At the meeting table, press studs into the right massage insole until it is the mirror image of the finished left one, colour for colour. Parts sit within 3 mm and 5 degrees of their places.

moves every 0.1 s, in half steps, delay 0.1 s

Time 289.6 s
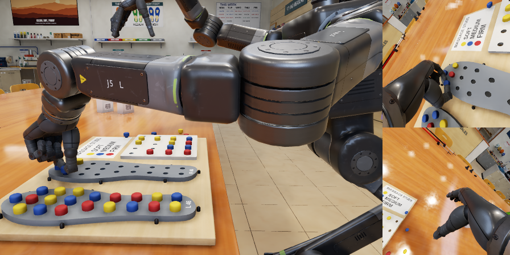C512 R456474476500600500400500508096t515488623i521606624m504606625r487607622l472604602e519466531 L439549377500600500573500431004t518467606i519440608m506455562r490457556l478458551e525504324

L502512502
L504516500
L504518500
hold
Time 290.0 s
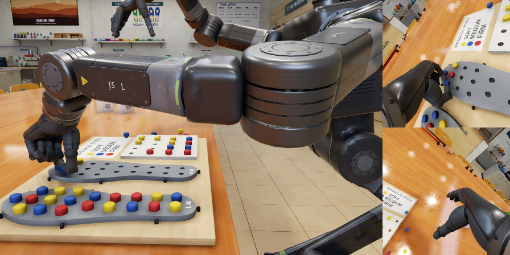C512 R456474476500600500400500508096t515488623i521606624m504606625r487607622l472604602e519466531 L439549377499600501573502431004t518467606i519441608m506455562r490457556l478458551e525504324

hold
hold
L504510500
L502504500
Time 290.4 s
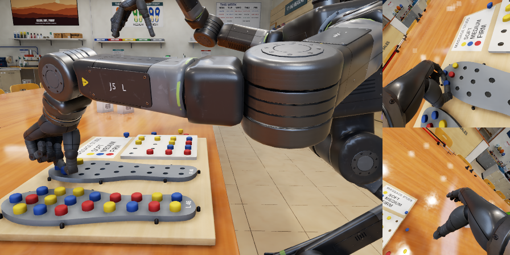C512 R456474476500600500400500508096t515488623i521606624m504606625r487607622l472604602e519466531 L439549377498600501573502431004t518467606i519441607m506455562r490457556l478458551e525504324

L502496502
L502488502
L502482500
L502478500500498500500
